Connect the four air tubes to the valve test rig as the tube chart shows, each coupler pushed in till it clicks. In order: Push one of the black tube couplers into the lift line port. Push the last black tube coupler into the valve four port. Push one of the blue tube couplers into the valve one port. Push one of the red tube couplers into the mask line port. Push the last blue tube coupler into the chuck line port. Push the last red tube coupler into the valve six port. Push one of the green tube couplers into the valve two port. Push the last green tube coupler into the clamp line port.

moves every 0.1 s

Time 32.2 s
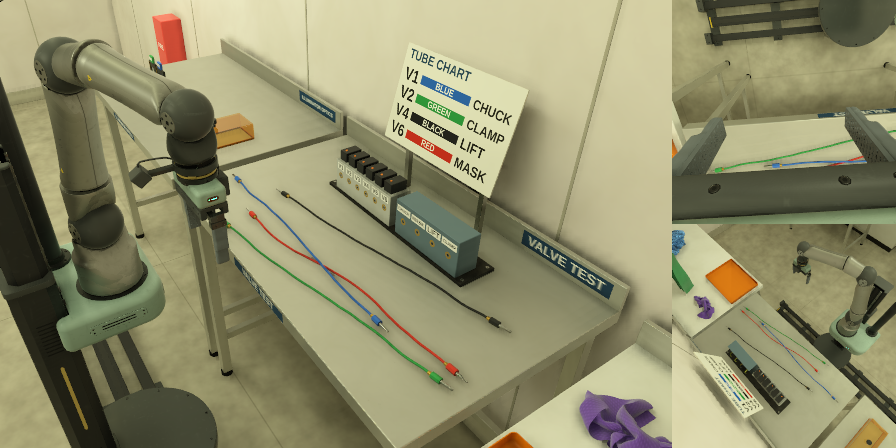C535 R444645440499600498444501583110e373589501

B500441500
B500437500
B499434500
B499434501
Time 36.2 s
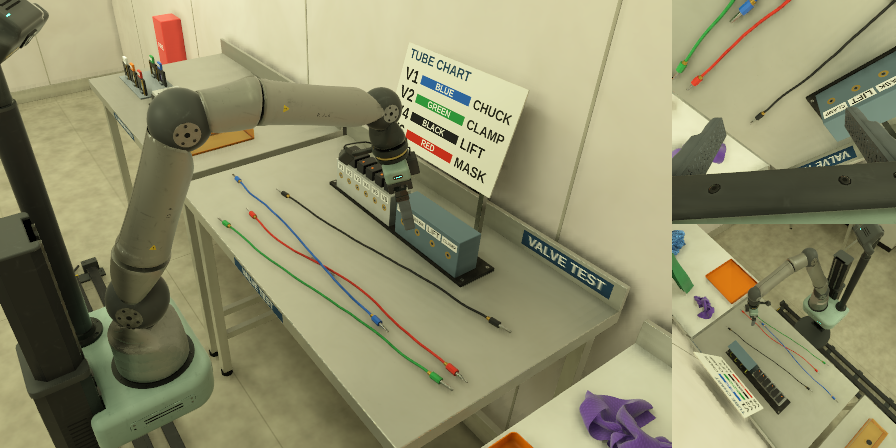C535 R532662494523597500494501600110e436594452

hold
R500499499
R500500500
hold
hold
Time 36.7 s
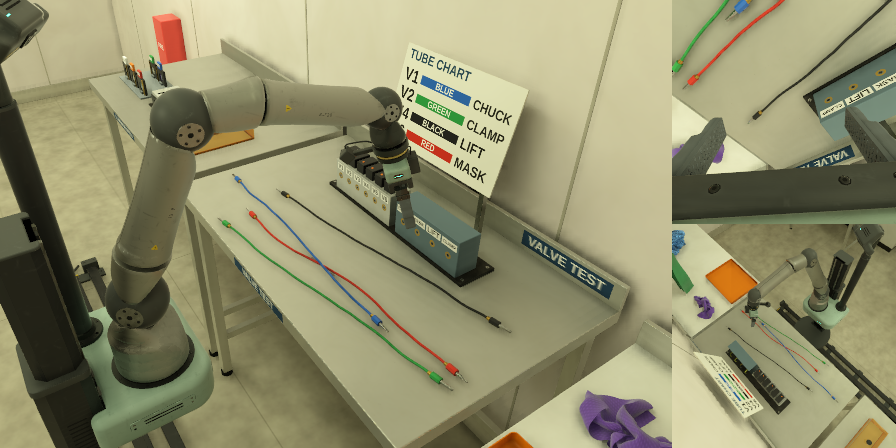C535 R532662494524597501494501600110e437594453

R513509495500506500460
R526518491500512500460
R535524489500515500460
R537525488500516500462
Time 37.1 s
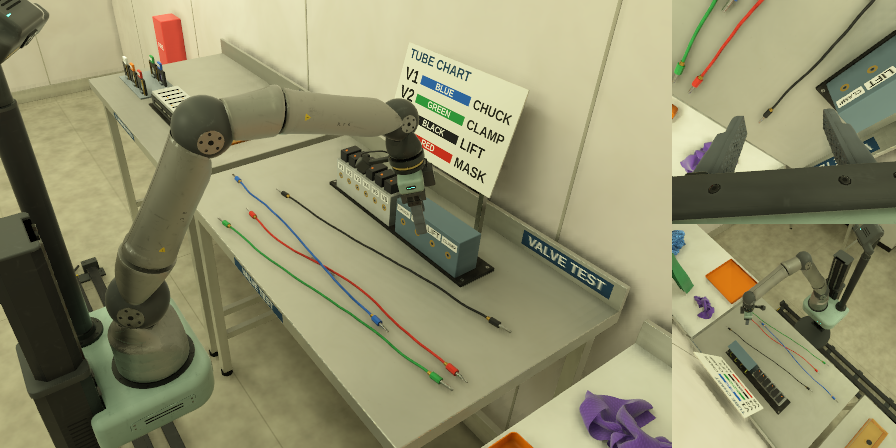C535 R542669491523597497509501600062e446598454

R538527486500516500500
R539529486500516500500
R538529487500517499500
R538530488500517499500
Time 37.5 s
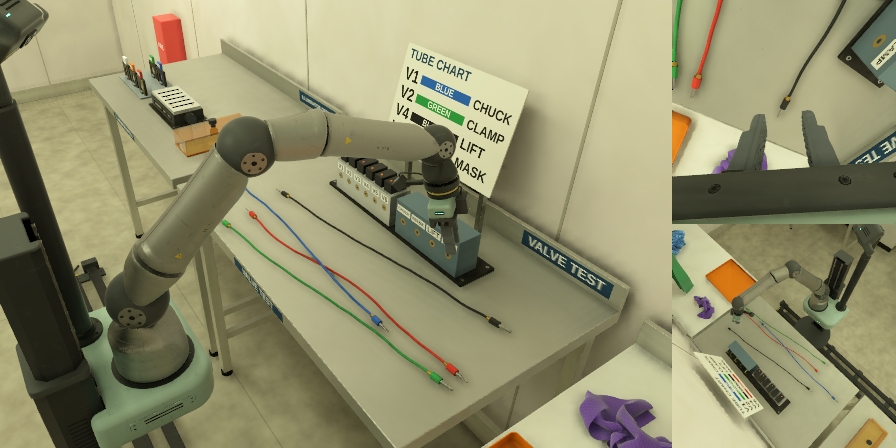C535 R559681485521597491534501594032e463609458

R537531488500517499500
R535532488500516499500
R532532489500516500500
R528532489500516500500
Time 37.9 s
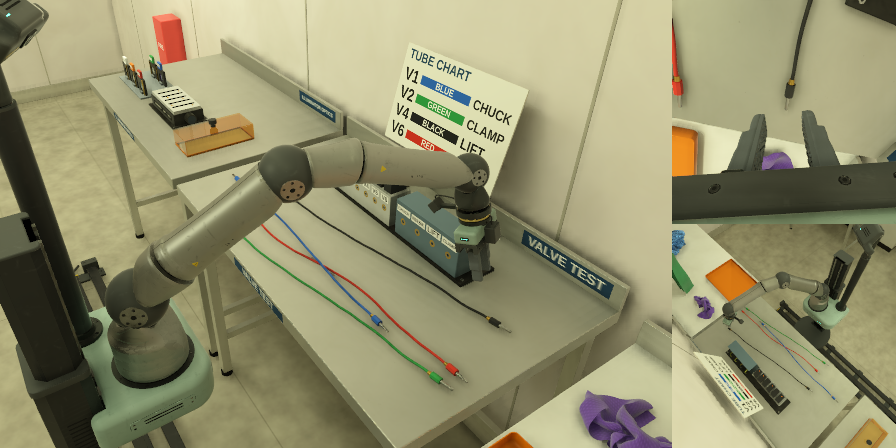C535 R575695480518597486557501582032e478625462

R523533492500514499500
R517530495500511499500
R511527496500508499500
R506522497500505499500
